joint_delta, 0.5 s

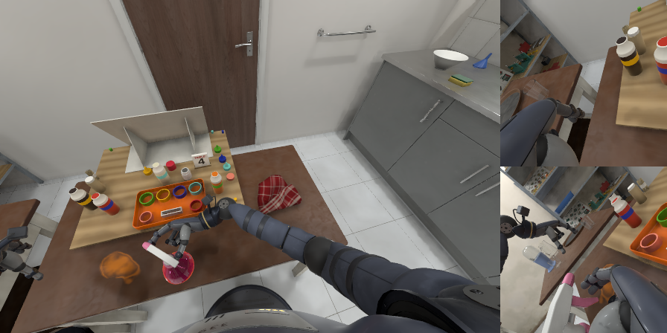R joints 27 -1 -60 68 106 -58 0, 290 233 134, -87 49 -10, 50 86 -12, 80, tips 15 0 124, 23 94 125, 6 94 126, -10 40 66, -21 39 59. L joints -36 35 47 119 30 -75 34, 297 585 150, 0 0 -100, -66 -75 0, 96, tips 15 12 123, 24 -104 125, 6 -106 125, -10 -40 66, -22 -39 59. Torso joints 745. Base. Camera 126 -6 702, 63 -6 -77, -9 -100 0

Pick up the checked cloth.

R497508499511500496503484t500510500i501488500m500499499r500500499l500500500 Lt500500500i500498499m500500500r500500500l500500500
